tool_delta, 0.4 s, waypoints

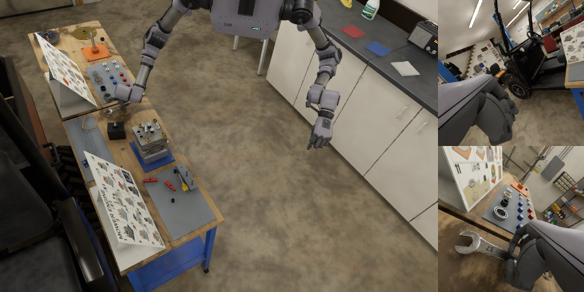R -433 1249 1230, 0 100 0, -31 0 95, 4, tips 15 32 109, 22 57 109, 5 44 67, -12 41 60, -27 39 54. L 482 986 797, -18 94 -31, 19 34 92, 0, tips 21 -44 80, 20 -47 125, 5 -44 74, -11 -40 66, -27 -37 60. Base. Camera 1256, 7 78 62, 100 -9 0

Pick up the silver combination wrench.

R501500495500500500496t502509496i500493496m500500500r500500499l500500500 L500500500t500499500i500500500m500500500r500500500l500500500 B500500500
